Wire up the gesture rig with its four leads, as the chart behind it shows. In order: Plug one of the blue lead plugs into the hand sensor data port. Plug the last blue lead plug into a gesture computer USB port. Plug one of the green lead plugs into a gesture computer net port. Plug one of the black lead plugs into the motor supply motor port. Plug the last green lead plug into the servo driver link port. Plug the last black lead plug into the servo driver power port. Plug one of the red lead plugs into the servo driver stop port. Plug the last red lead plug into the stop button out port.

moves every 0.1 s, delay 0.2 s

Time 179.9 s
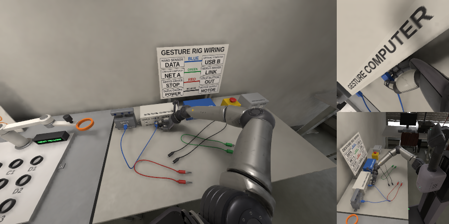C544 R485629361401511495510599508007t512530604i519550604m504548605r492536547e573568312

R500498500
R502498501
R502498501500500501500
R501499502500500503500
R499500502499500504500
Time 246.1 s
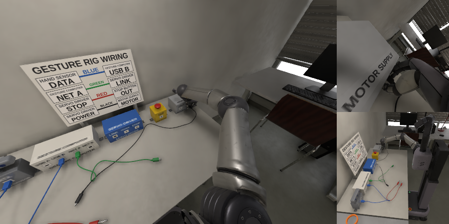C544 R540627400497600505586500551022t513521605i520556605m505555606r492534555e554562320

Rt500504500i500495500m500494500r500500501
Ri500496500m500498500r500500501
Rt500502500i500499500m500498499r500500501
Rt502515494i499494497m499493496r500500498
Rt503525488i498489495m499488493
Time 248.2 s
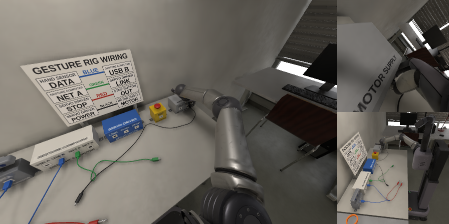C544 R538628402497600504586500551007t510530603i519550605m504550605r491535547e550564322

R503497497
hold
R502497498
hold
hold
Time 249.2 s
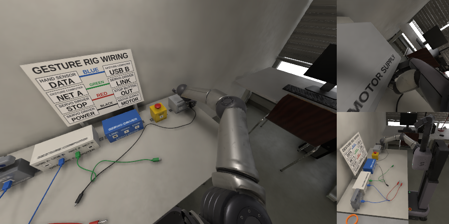C544 R540627401497600504586501551007t512529603i519550605m505549605r491536547e553563321

Rt500498500i500504500m499504500
Rt501497500i500505500m499504500
Rt501493500i501506500m500508500r500499504
Ri501505500r500498505
Rt500495501m501504500r500499506
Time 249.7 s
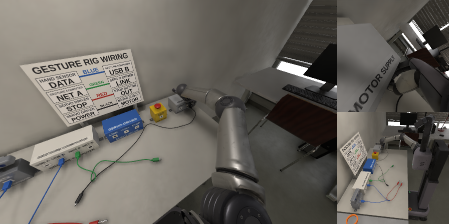C544 R539627401497600505586500551016t512526604i519554605m504554605r491535547e552563321

Ri500502500r500500504
Rr500500503
R500496498
R501492498r500500501
R502487496
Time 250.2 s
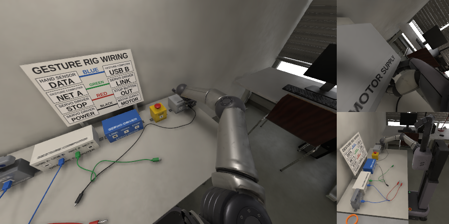C544 R539627401497600505586500551029t512518605i520560605m505560605r492534555e552563321

R504482493
R509476482
R516472471
R521473462
R522479462
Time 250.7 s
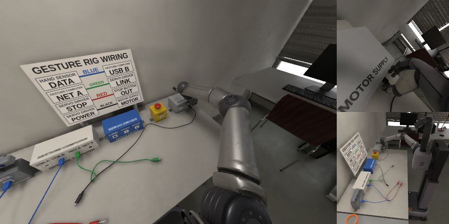C544 R541621398497600505586500551029t512518605i520560605m505560605r492534555e560559317

R515487472
hold
hold
hold
R500499499
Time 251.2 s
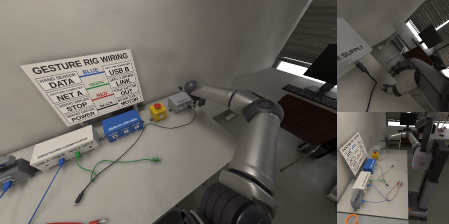C544 R548614387497600505586500551029t512518605i520560605m505560605r492534555e571558310

hold
R497495496499505503500t501504499m500499499
R492488491497513507500t501511498i500496500m500495499r500500499
R483483482495522513500t501504499i500499500m500499500r500500501
R475484471495529517500t501510498i500495499m500495499r500500499
R466489460496534520500t499495501i501500500m500501501r500500501
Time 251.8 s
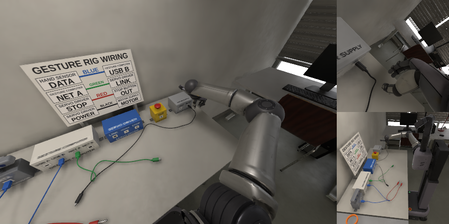C544 R547613386494600504588504547023t513523604i520559605m505558605r492534555e571558310

R459493451498537519500i500501501m500502501
R454498445499539517500i500502501
R450502441501540514500
R446505439502541509500t500499500e496498502
R444507437502541504500e485494508
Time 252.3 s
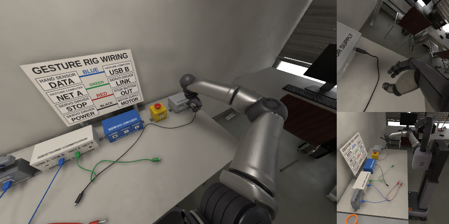C544 R533609370471595509596529501024t512522604i520558605m505558605r492534556e572557310

R443509437500541499500
R443511438497541494500
R444512440494541490500
R444513442490540488500
R446514444486538486500
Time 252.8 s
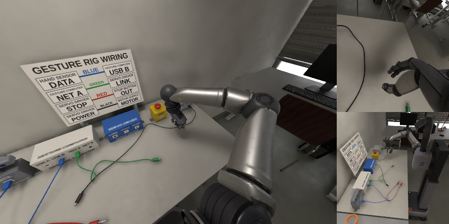C544 R510612345477593528579535449025t512521604i520558605m505558605r492534556e565553313

R450515447482536486500
R456516452479534487500
R462517459478533489500
R469518468479529492500
R477518478481525494500
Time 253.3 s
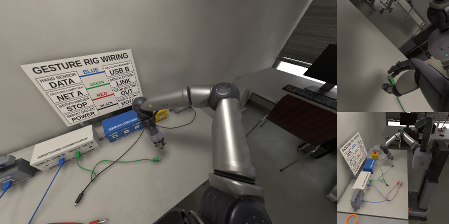C544 R489617322508599513544508410025t512521604i520558605m505558605r492534556e540550320

R486515487485518496500
R493510494
hold
hold
hold
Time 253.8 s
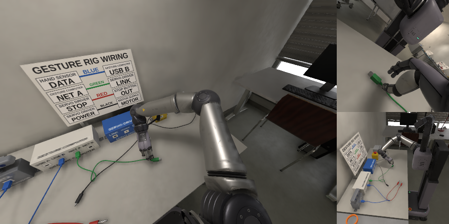C544 R481624313517597484512482402025t512521604i520558605m505558605r492534556e532558323

hold
R506509497500501501500
R512519495500502501500
R514525494
R511524494
R506517495
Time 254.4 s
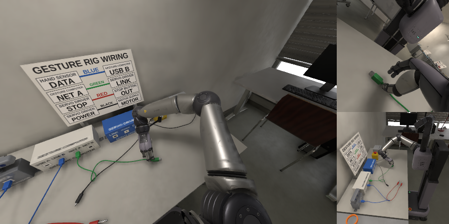C544 R482627312516597483511481402025t512521604i520558605m505558605r492534556e533560323

R503511496t500504500i500496500m500496500
R501506498t501505499i500497499m500497499r500500499
Rt500502500i500497500m500497500
R500502499t501504499i500497499m500497499
Rt501511497i499494498m500494498r500500498
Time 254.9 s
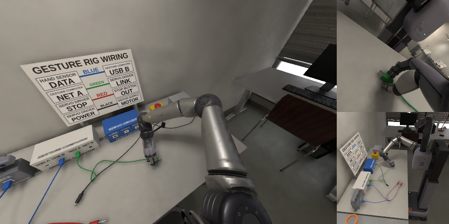C544 R485634311515597482510481402019t513524604i520555605m505556605r492534556e535563324

Rt501513496i499493498m500494497r500500497
Rt501516495i499492498m500493497
R499497499t501514495m500493497r500500498
R500494499t501514495i499492498r500500498
R500488499t502515494i499491497m499491497r500500498
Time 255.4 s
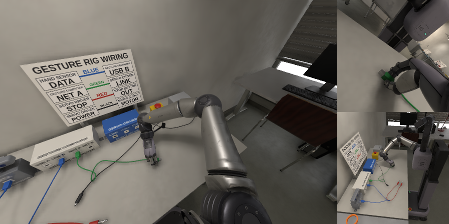C544 R485635311515597483510481402009t513530603i519552604m505552604r492534552e535563324

R500481500r500500498
R500474500t502516494i499491497r500501498
R499470499
R499474498
R499483498r500501498
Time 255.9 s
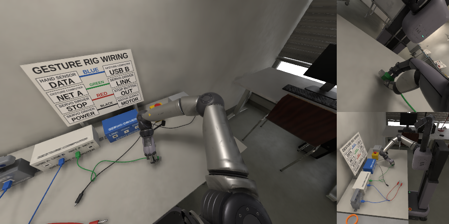C544 R485630311515597483510481402009t513529603i520551605m505551604r492534549e536560323

hold
hold
hold
hold
R496494499507492501500
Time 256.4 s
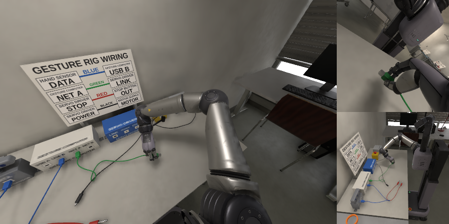C544 R485623311516597482510481402009t513529603i520551605m505551604r492536547e538557322

R493489499514484502500
R486486499520475505500
R482486499523471507500e482478492
R479489500524468510500
R478491501524467513500
R476493501523466515500
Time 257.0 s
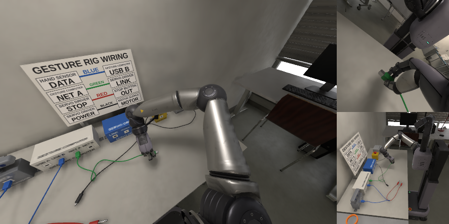C544 R481619312511599509537504407009t513529603i520551605m505551604r492536547e532549320

R475495501522466518500
R474498501520467520500
R474500502517467522500
R475501503515467523500
R475502505513467524500
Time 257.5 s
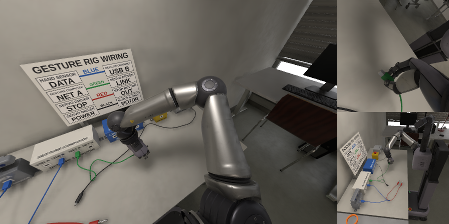C544 R470617314476590537569543442009t513529603i520551605m505551604r492536547e530543317

R475502506510467526500
R475502507507467527500
R475504507505467528500
R475506507502467528500
R475509509499467528500
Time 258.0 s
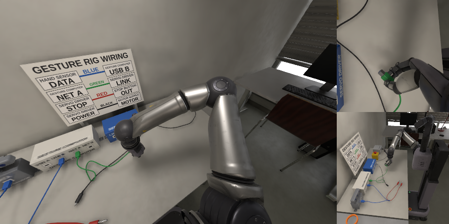C544 R459617316434569530567572481009t513529603i520551605m505551604r492536547e538545318

R475510511497467528500
R476512513495469527500
R477512513493471525500
R481512514492475522500
R485511513492480518500
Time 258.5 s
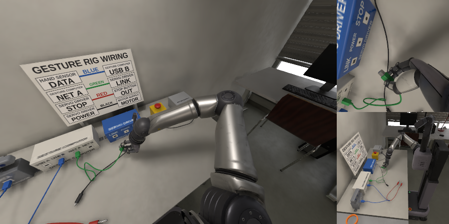C544 R448620319407536490536593505009t513529603i520551605m505551604r492536547e549559321

R491508509495488512500
R496504504497494506500
hold
R499499499500499501500
Rt501517494i498491497m500493498r500501500
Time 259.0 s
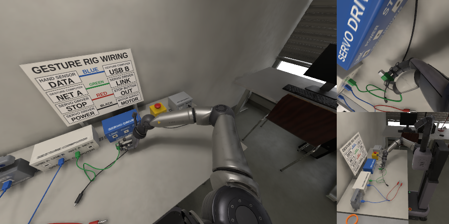C544 R442624323408512463512599503009t513529603i520551605m505551604r492536547e549574323

hold
hold
hold
R495504506
R491508514500499499500
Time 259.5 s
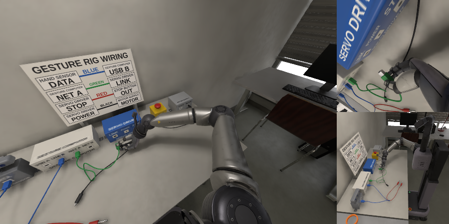C544 R442624323408512462511599503009t513530603i519551605m505551605r491536547e549575323

R487510520
R485510522499499499500
R486508520500499499500
R488505517500499499500
R492502513
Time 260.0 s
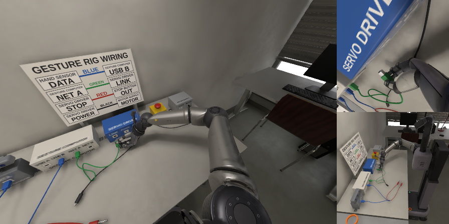C544 R439627328409512461512599503009t513530603i519551605m505551605r491536547e545577324

R494500509
R496499506
R497499504
R497500502
R497501500
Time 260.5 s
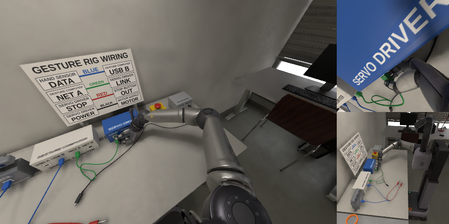C544 R435628334409513460513599503009t513530603i519551605m505551605r491536547e539579325

R498500500m500492496
R499498500
R501498501
R501498501
R500500501499500502500
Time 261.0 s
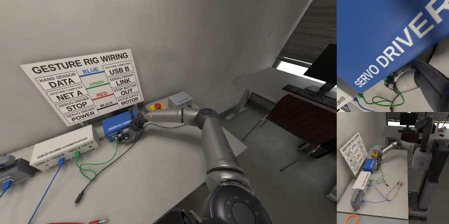C544 R435628335409513460513599503009t512530604i519551605m505551605r491536547e538580325

R498501502498500503500
R497501502500500501500
R496500503502500497500
R496499502503500495500
hold
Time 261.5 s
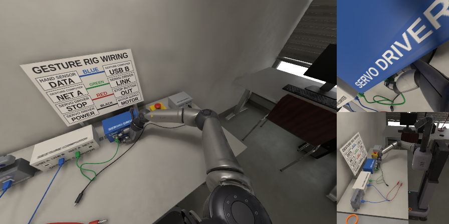C544 R435629336409511460511599501009t512530603i519551605m505551605r491536547e538581325

hold
hold
hold
R497500502498502503500t504520491i499489496m500490495
R496499504497503506500t505521490m500489495
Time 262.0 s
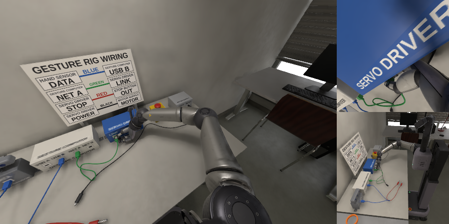C544 R434629336410516460515599504009t511530603i519551605m505551605r491536547e537579325

R495498505499504503500t505523490i498487495m499488495
R494497506502503498500
R494497506502502498500
R495499507500502502500
R495498508499502502500
